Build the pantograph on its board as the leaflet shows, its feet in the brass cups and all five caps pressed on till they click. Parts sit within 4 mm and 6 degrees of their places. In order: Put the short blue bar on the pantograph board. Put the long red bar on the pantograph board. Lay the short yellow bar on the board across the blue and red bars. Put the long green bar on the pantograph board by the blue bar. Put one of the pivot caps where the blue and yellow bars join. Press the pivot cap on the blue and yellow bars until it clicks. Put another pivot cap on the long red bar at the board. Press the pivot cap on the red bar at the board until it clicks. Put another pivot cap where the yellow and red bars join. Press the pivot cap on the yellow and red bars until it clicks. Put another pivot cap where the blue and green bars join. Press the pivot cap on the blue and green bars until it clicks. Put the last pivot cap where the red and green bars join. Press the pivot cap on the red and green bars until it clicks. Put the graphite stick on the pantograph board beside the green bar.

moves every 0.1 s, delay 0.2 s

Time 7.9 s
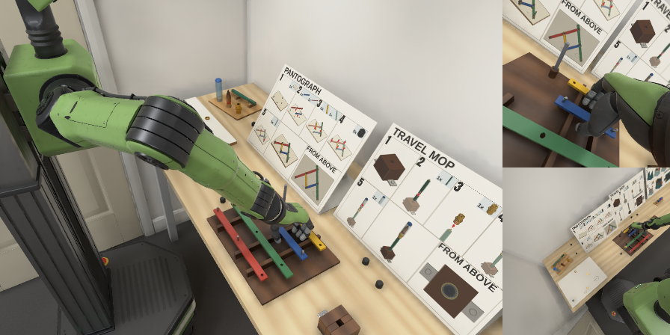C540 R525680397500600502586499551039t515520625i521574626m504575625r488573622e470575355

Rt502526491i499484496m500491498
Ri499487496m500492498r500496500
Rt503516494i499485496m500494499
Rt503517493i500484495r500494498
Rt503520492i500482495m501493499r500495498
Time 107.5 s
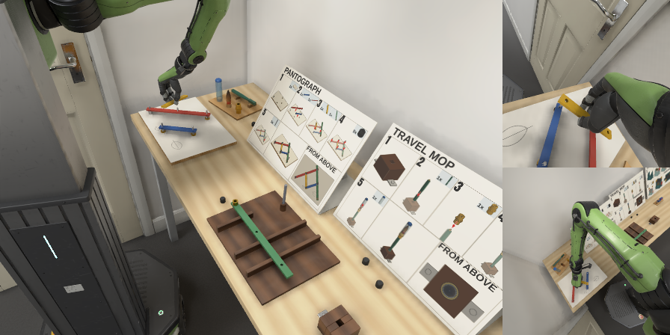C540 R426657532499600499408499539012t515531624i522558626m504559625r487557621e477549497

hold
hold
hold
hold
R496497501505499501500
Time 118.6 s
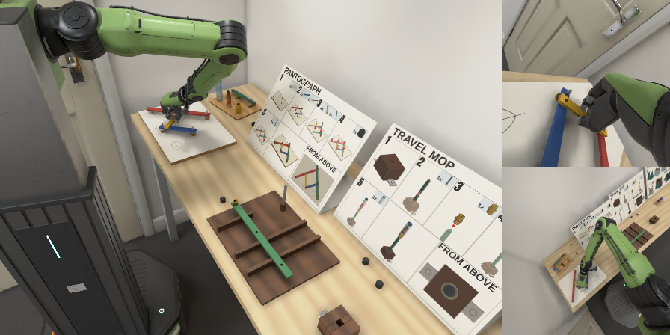C540 R425677534491595531409480536010t516532624i522556626m504559624r488554620e486584472

Rt500499500i500501500m500501500r500502500
Rt500498500i500502500m500503500r500503500
Rt500497499i500503499m500505500r500504500
R500500500t500494500i500511500m500509501r500510501
Rt500490500i500515499m500512501r500512501
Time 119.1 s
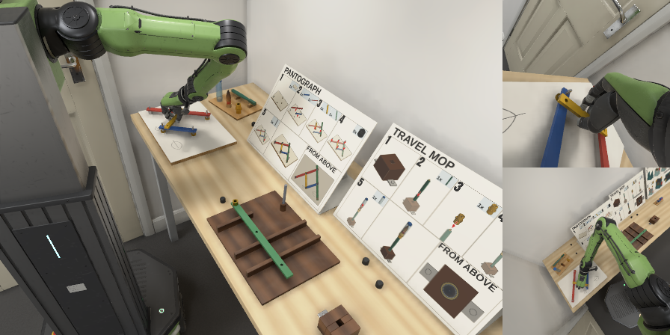C540 R426677534491595530409480536016t515529624i522559626m504562624r488557620e486584472

Rt500493500i499511500m500508501r500511501
Rr500509501
hold
hold
hold
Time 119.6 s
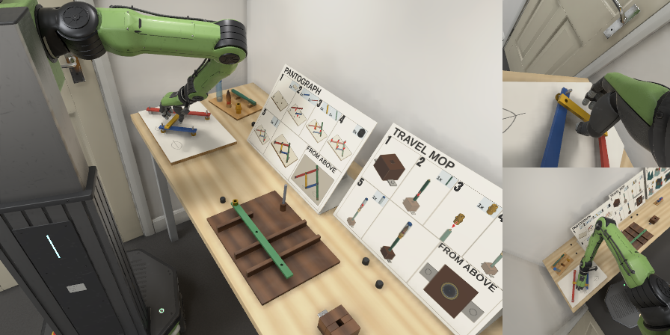C540 R426677534491595530409480536037t515521624i521573625m504573625r488573622e486584472

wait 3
Rm500501501
hold
hold
R500496502495498499500t500495501i500505500m500505500r500505500
R501493504490497497500m500504500
R500492506486496495500t500490500i500510500m500510499r500510500
R499493505485496495500t500497500i500502500m500502500r500503500
R499493505485496496500t500491500i500508500m500509500r500509500
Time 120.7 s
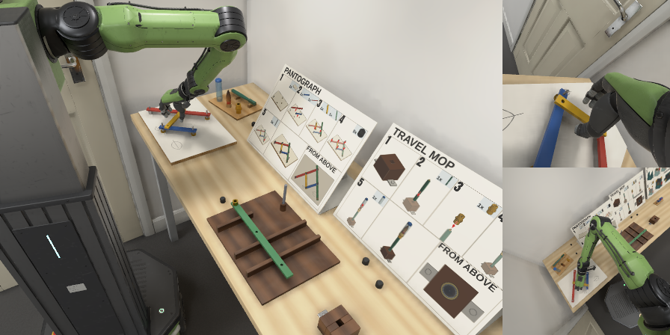C540 R426675535494598518407488535050t515515625i521579626m504579626r488580622e483574485

R500494505486497496500t500492500i500508500m500508500r500508500
R500496503491498497500
hold
hold
hold
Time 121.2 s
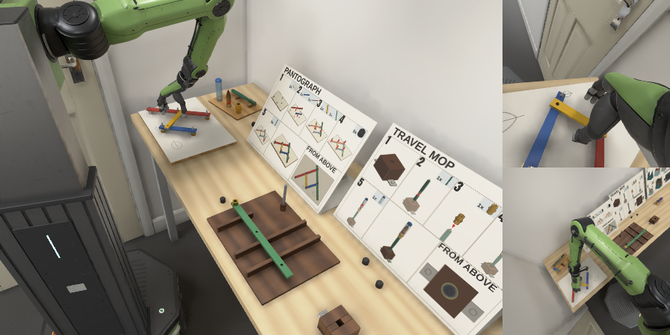C540 R426673536499600499405500532069t515505625i521589626m504589625r488590622e475563501

hold
Rt500498500i500503500m500501500r500499500
Rt500493500i501508500m501505500r500484497
Rt500488499i502513499m501511500r501459479
Rt500486499i502512499m502514500r502454455
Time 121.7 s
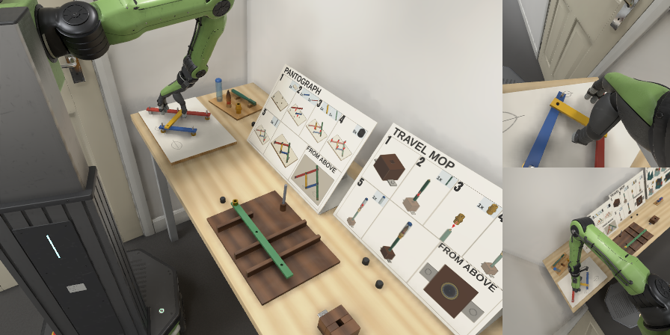C540 R426673536499600499405500532075t515502625i521593626m504591625r488585621e475563501

Rm502511500r501473452
Ri501503499r501492472
hold
Rr501500496
R499500500
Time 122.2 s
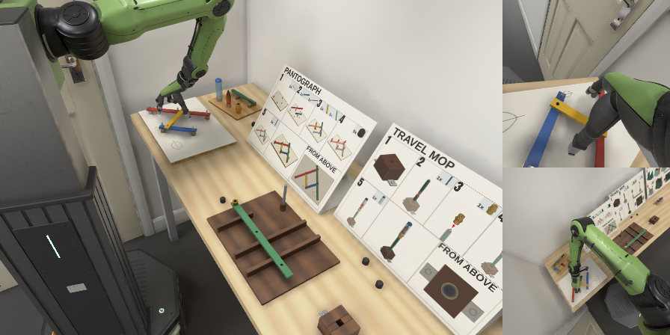C540 R426673536499600499405500532096t515488623i523603625m507606626r490540570e475564501

R499505500e500505500
R500512500r500500499e500512499
R500516500e500516499
R500513501e500513500
hold
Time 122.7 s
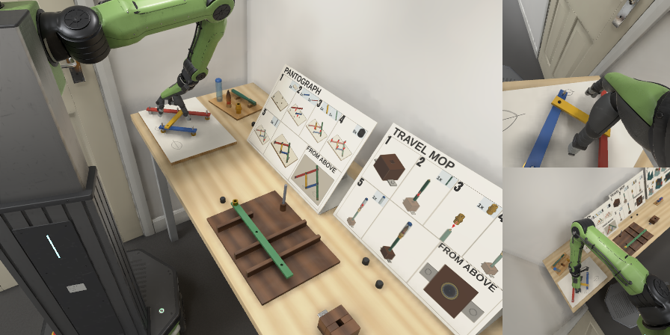C540 R426677536499600499405500532096t515488623i523602626m507606625r490540566e475568501

hold
hold
hold
hold
Rt500509501i500497500m500495500
Rt500516502i500490500m500488500
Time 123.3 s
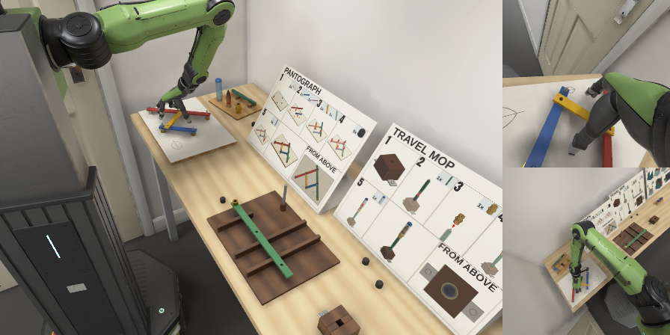C540 R426679536499600499405500532096t515488623i523602626m507606625r490540566e475569501

Rt500514501m500489500
Rt500511500m500489500
Rt500510500i500493499m500488500
Rt500512500i500490500m500488500
Rt500511500i500489500m500488500
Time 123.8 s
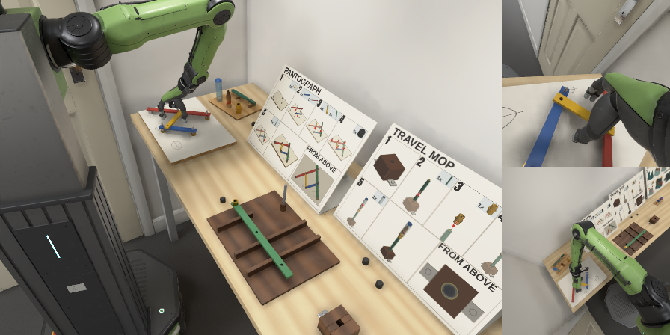C540 R426679536499600499405500532066t515508625i523590626m507589626r490540566e475569501

Rt500509500i500489500m500488500
Rt500509500i500488500m500488500
Rt500501499i500498499m500498499
Rt500507498i500496499m500496498r500500498
Rt500500499i500498500m500499500r499500500
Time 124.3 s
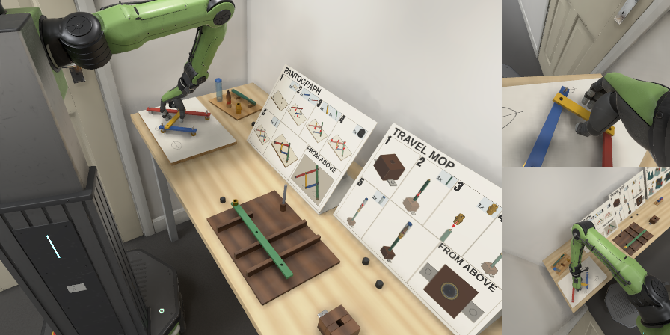C540 R426679536499600499405500532037t515521624i523574625m507572625r490540566e475569501

Rt500505500i500495500m500496500r500500499
Rt501509499i500494499m500495499r500500497
Rt500499500i500499500m500499500r500500501
Rt500503500i500498500m500498500r500500501
Rt499500501i500498501m500497501r500500502
Ri500497501
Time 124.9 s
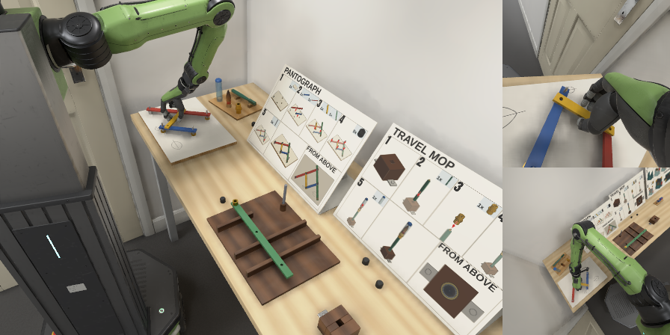C540 R426679536499600499405500532026t515527623i523568625m507567624r490540565e475569501

Rt500502501i500496501m500496501
Rt500504500i500494500m500495500
Rt500504500i500493499m500495500
Rt500505500i500493499m500497500
Rt500503499i500498499m500499499
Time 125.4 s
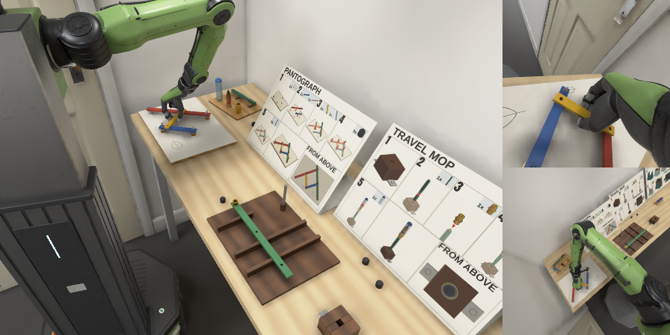C540 R426679536499600499405500532016t515530625i524561626m507561626r490540566e475569501

Rt501509497i499497499m499497498r500500498
Rt501515495i499494498m499494497r500500497
Rr500500497
Ri499492497m500493497r500500497
Rr500500497
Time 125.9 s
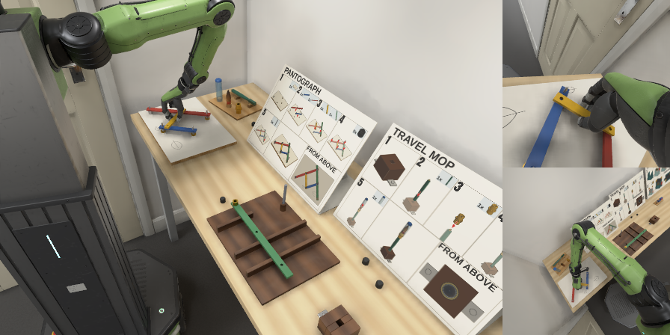C540 R426679536499600499405500532014t515532624i524561626m506561625r490540563e475569501

Rt502514496r500500497
Rr500501497
R500496500e500496499
R500491500r500501498e500491499
R499489499e500490499
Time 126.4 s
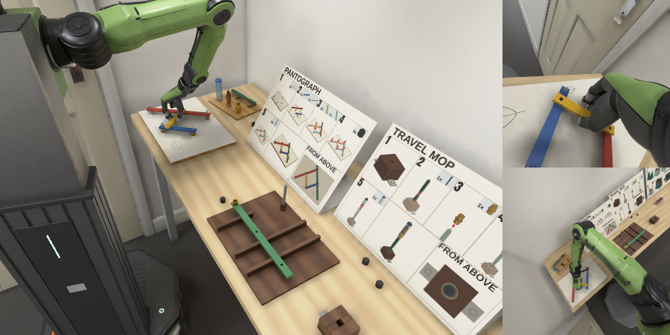C540 R426678536499600499405500532013t515532624i524560625m506560625r490541558e475569501

R499494499
Rr500501499
hold
hold
hold
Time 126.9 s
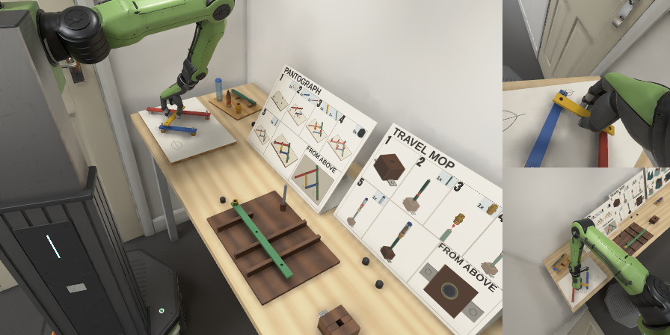C540 R426675536499600499405500532013t515532624i524560625m506560625r490542557e475566501

R495496501500501500500
R491494503500502500500
R489493503500503500500
R490493503
R493495501500501500500
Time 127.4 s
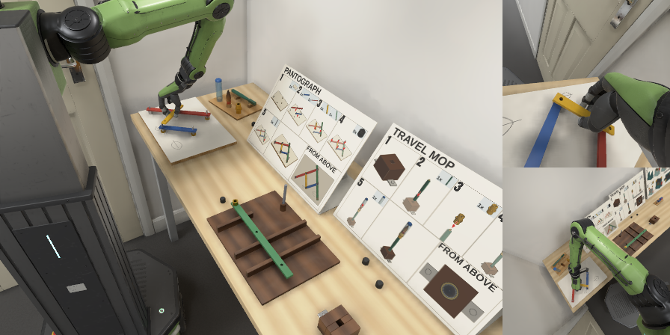C540 R423673537499600499406500534013t515532624i524560625m506560625r490542557e474565502

hold
hold
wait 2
R500500500
R500504500e501504499
R500509500e501509499
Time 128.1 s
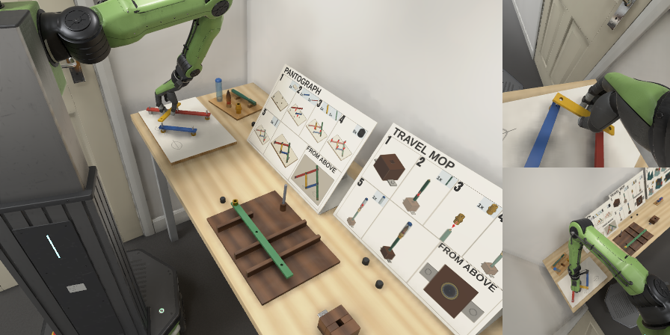C540 R421672537499600499406500535013t515532624i524560625m506560625r490542557e474564502

R500510500e501511499
R500506501
hold
hold
hold
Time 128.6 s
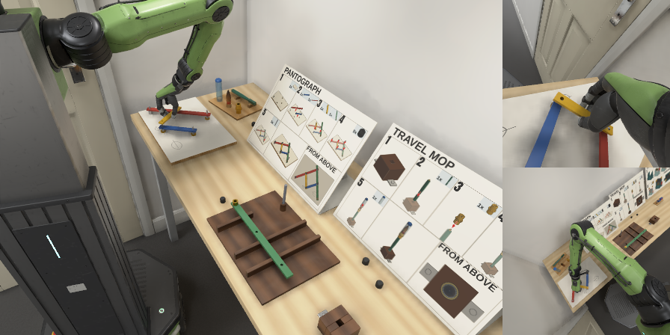C540 R421676537499600499406500535013t515532624i524560625m506560625r490542557e474567502

hold
hold
R499500499500501500500
R498500499500502500500
hold
hold
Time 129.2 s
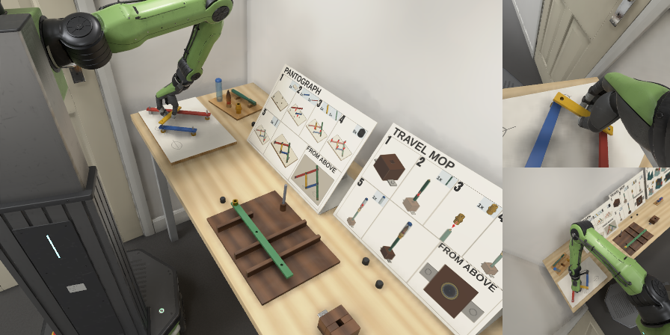C540 R421676537499600499407500536013t515532624i524560625m506560625r490542557e474567502

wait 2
R500501500
R500505500e501506499
R500509500e500510499
R500508500
hold
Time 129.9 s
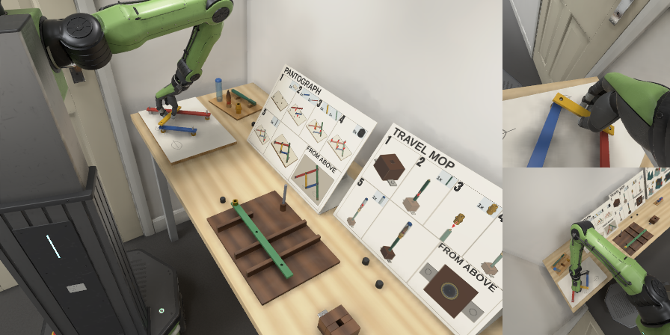C540 R421677537499600499407500536013t515532624i524560625m506560625r490542557e474569502

hold
hold
Rt501508498i499496499m500497499
Rt500501500i500499500m500499500
Rt500499500i500501500m500501500
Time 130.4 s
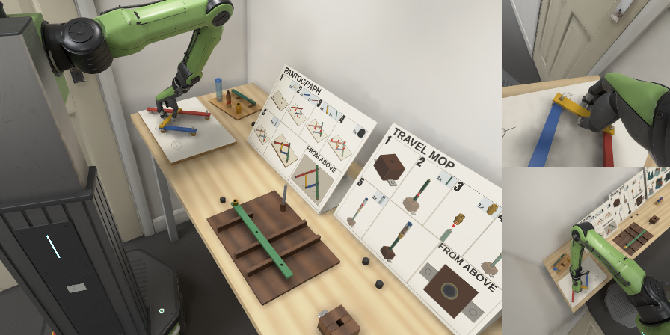C540 R421679537499600499407500536013t515532624i524560625m506560625r490542557e474570502

Rt500497500i500503500m500503500
Rt500496500i500504500m500504500
Rt500493500i500509500m500508500r500499502
Rt500491500i500511500m500510500r500499505
Rm500508500r500498506
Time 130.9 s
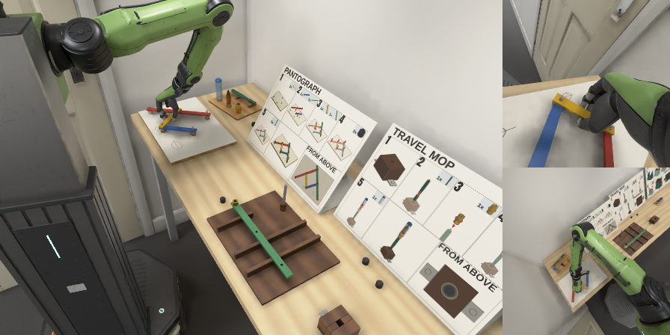C540 R421679537499600499407500536022t515527624i524564625m507565625r490542557e474570502

Rr500499506
hold
Rr500500503
hold
hold
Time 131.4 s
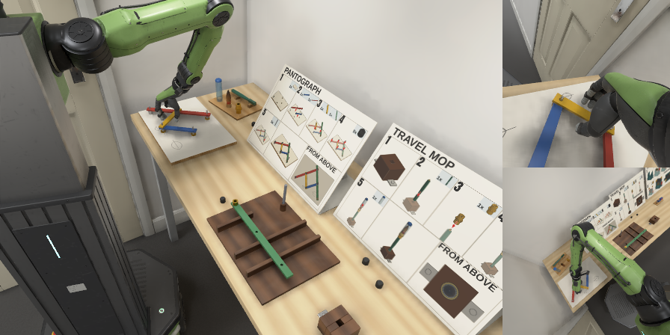C540 R421679537499600499407500536040t515520624i524574625m507574625r490540565e474570502

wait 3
R500498500
R500491500e500492500
R500483500e500484500
R500476500e500479500
R500472500e500477500
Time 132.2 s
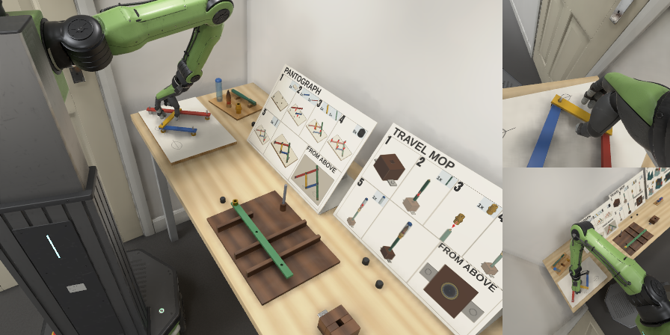C540 R421675537499600499407500536040t515519624i524574625m507574625r490540566e474567502

R500472499e500477500
R501474498e500477500
R501478498e501479499
R501485498e501484499
hold
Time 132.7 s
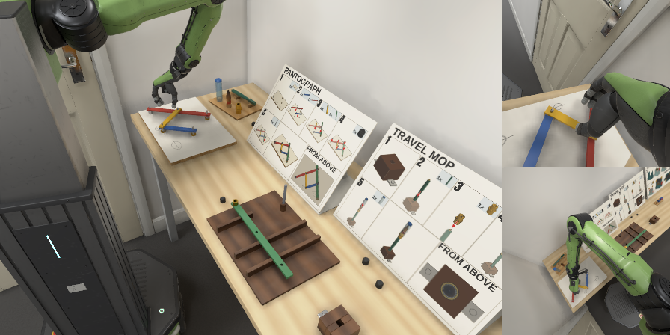C540 R421662537499600499407499536040t515519624i524574625m507574625r490540566e474554502

R500499500
hold
hold
hold
hold
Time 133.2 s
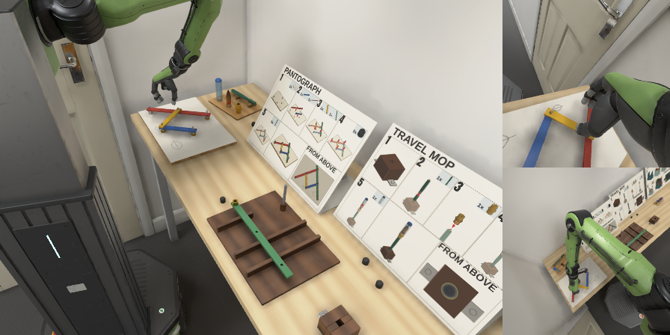C540 R421660537499600499407500536040t515519624i524574625m507574625r490540566e474552502

B500500494
B500500485
B500500474
R501500499 B500500466
B500500457
B500500450
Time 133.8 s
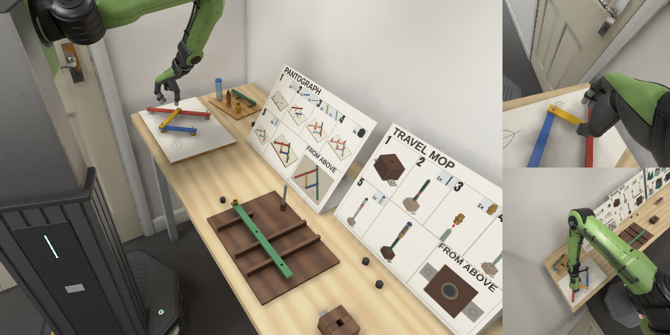C540 R427660534499600499409500541040t515519624i524574625m507574625r490540566e478552495

B500500443
B500500437
R500500499 B500500430
B500500426
B500500422
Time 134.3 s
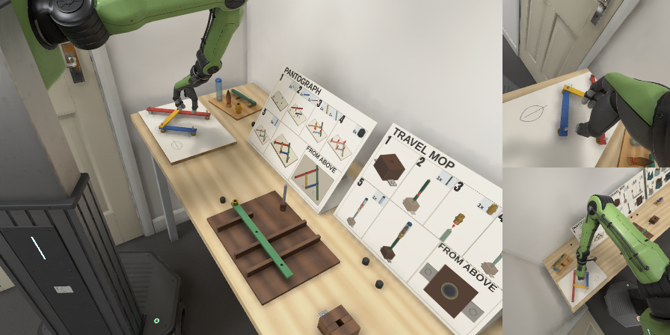C540 R447660519499600499419500559040t515519624i524574625m507574625r490540566e490552468

B500500420
B500500419
R500500500 B500500417
B500500418
B500500419
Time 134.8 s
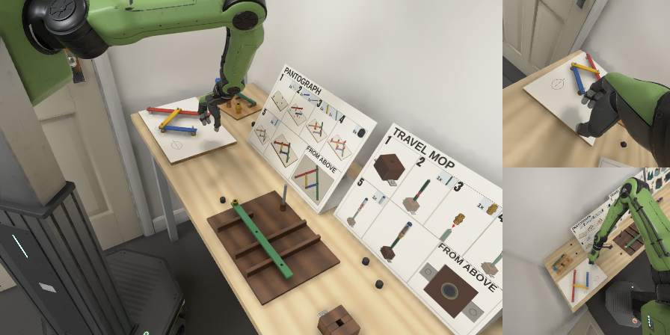C540 R470661491499600500440500580040t515519624i524574625m507574625r490540566e496552429

B500500422
B500500424
B500500429
B500500434
B500500441
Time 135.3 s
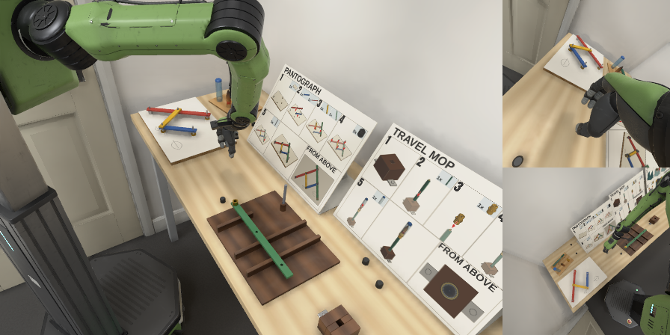C540 R484661458499600500466500594040t515519624i524574625m507574625r490540566e491552392

B500500448
R500499501 B500500456
B500500464
B500500473
B500500481
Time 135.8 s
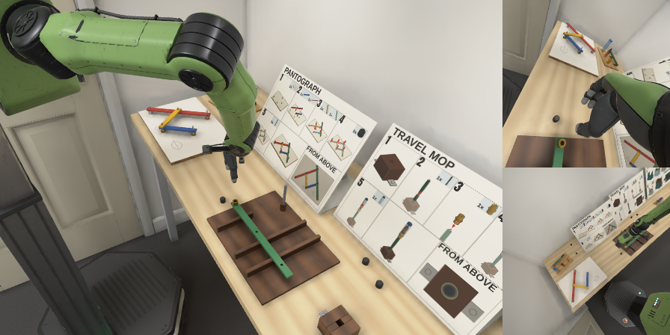C540 R487660434499600500485500599040t515519624i524574625m507574625r490540566e482552370

B500500490
R499499501
hold
hold
hold
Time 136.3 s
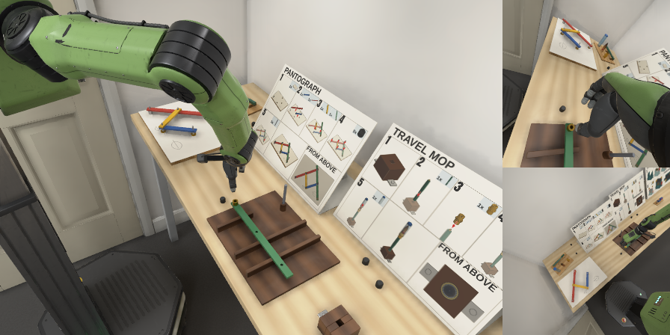C540 R487660428499600500490500600040t515519624i524574625m507574625r490540566e480552365

hold
R501502498500503500500
R503504495500507500500
R504506493500510500500
R505508491500511500500
R505508490500512500500
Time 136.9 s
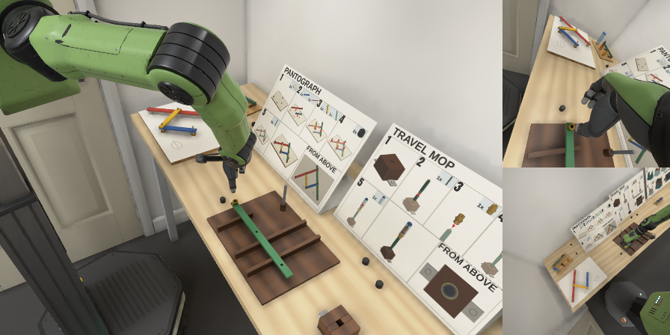C540 R488661427499600500497500600040t515519624i524574625m507574625r490540566e478554363

R506508490500513500500
R506507491500513500500
R506507491500513500500
R506508489500513500500
R507508488500514499500
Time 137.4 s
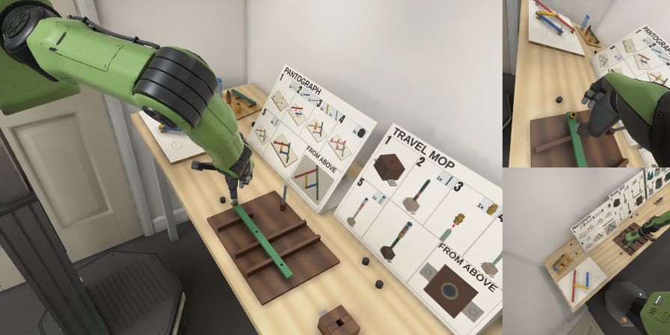C540 R492666422498600501520500598040t515519624i524574625m507574625r490540566e474560356

R508508488499515499500
R508507488499515500500
R508507488500515500500
R508506488500515500500
R507506488500515500500
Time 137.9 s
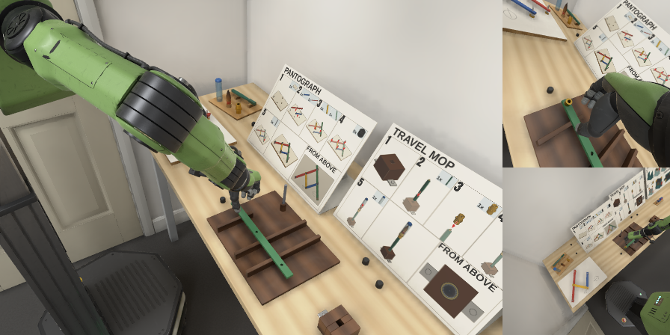C540 R496670415499600501545500589040t515519624i524574625m507574625r490540566e469565349

R507505488500515500500
R506505489500514500500
R505504490500513499500t500501500i500499500m500499500
R505503491500513499500
R505503490500513500500
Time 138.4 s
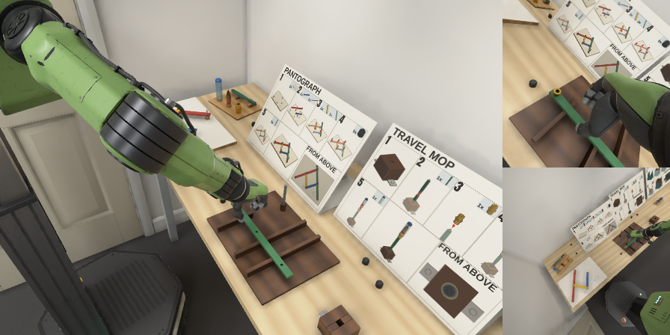C540 R500673409499600501568500574040t515519624i524574625m507574625r490540566e464570345

R506503490500512500500
R506502491499512500500
R505501493499510500500
R503500495500508500500
R501500497
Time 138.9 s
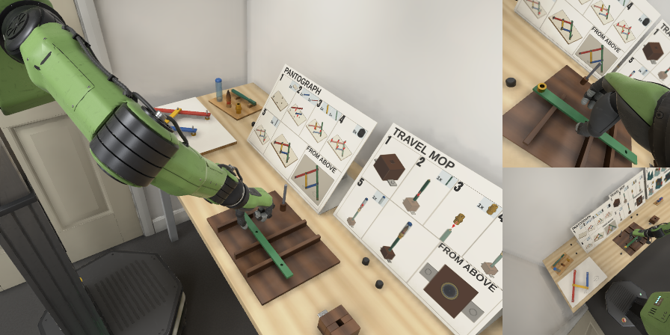C540 R504674403500600501583500556038t515520624i524573625m507573625r490540566e463571344

hold
hold
hold
R500502500
R500507500e499508500
R500513500e500513500
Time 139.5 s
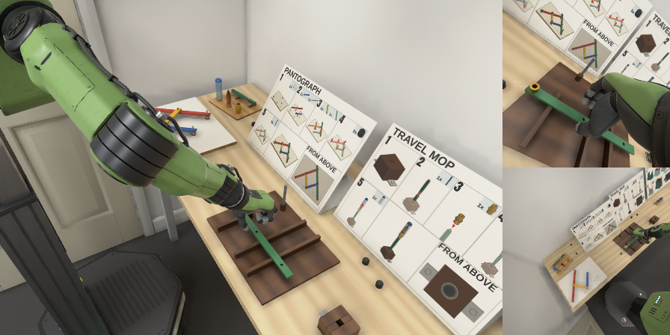C540 R504675402500600501586500551038t515520624i524573625m507573625r490540566e462572344

R500515500e500515500
R500510500
hold
hold
hold
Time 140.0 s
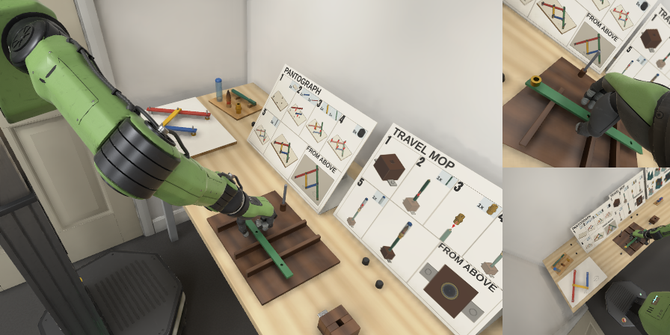C540 R504680402500600501586500551038t515520624i524573625m507573625r490540566e462577344

hold
Rt500501500i500499500m500499500
Rt500505500i500495500m500495500
Ri500495500
Rt500505500i500495500m500495500
Rt500504500i500495500m500495500
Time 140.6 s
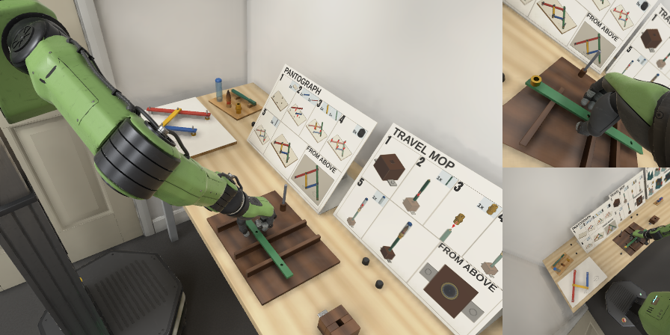C540 R504680402500600501586500552030t515524624i524569625m507569625r490540566e462577344

Rt500504500i500495500m500495500
Rt500504500i500494500m500495500
Rt500505500i500494500m500495500
Rt500505500i500494500m500495500
Rt500500499i500499500m500494500
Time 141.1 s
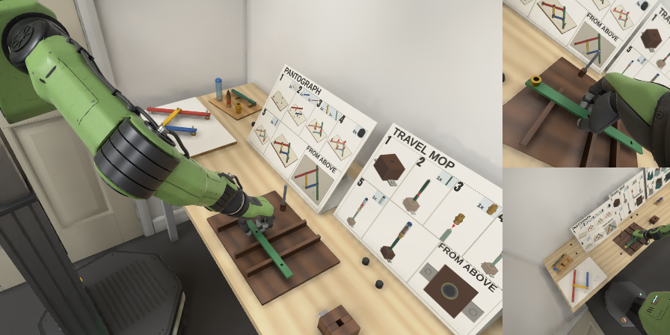C540 R504680402500600501586500552017t515530625i524561626m507562626r490540566e462577344

Rt501506499i499497499m500498499
Rt501514496i498494498m499495497r500500497
Rt502522493i498491497m499493496
Ri498490496m499492496r500500497
Rt502521493i499489496m500490496r500500497
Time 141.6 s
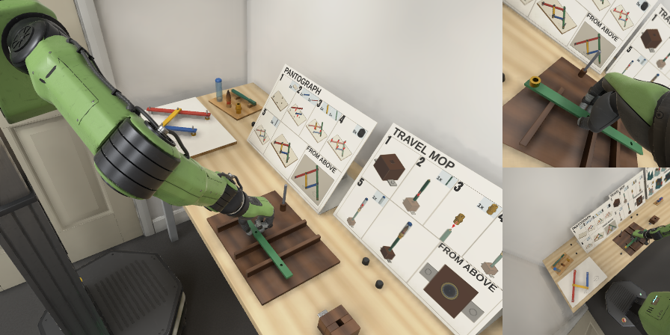C540 R504680402500600501586500552013t515532624i523560626m506560625r490540564e462577344

Rt502520493
Rr500500497
Rr500501497
R500497500
R500492500r500501498e501492501
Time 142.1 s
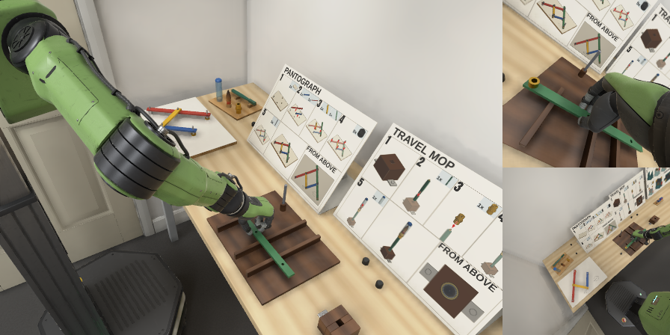C540 R504680402500600501586500551013t515532624i525559625m507560626r490541559e462577344

R500489500e501489500
R500491500m498490495r500501498
hold
R500499501
hold
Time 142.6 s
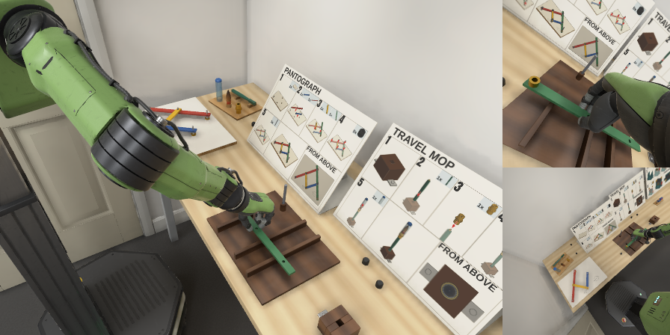C540 R504676402500600501586500552013t515532624i525559625m506560625r490542556e462573344

hold
hold
R499498500
R500493500e500494500
R500486500e500486500
R500478500e503478502
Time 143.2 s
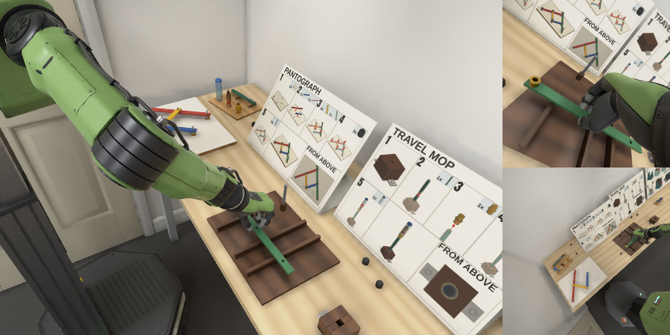C540 R504676402500600501586500552013t515532624i524559625m505560625r490542556e462572344

R499472500e505473504
R499472499e504473503
R499473498e502476502
R499474498501500500500e501477501
R498474498e500478500
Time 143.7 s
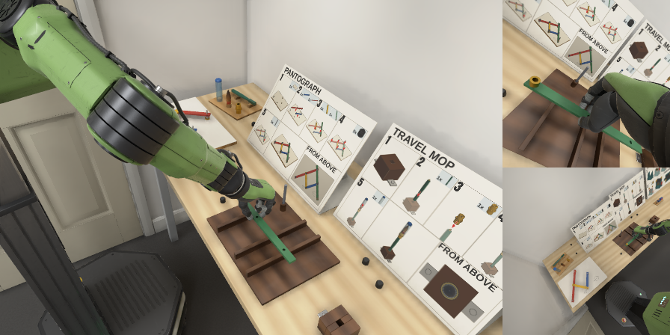C540 R505664403500600500586500551013t515532624i524559625m505560625r490542556e464559345

R498479498e496482497
R499486498e494489496
hold
R500500500
hold
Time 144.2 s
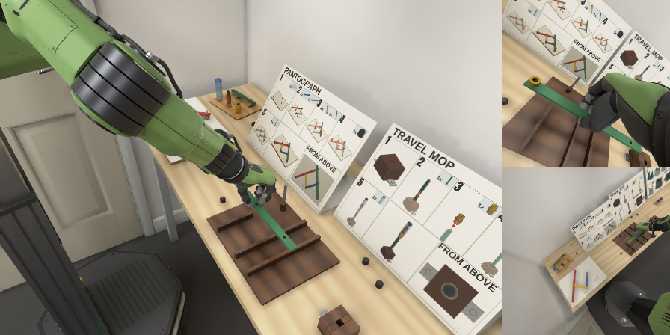C540 R504654402500600501586500551013t515532624i524559625m505560625r490542556e462551344

hold
hold
R499500501500498500500
R497502501500495500500
R496503500500493500500
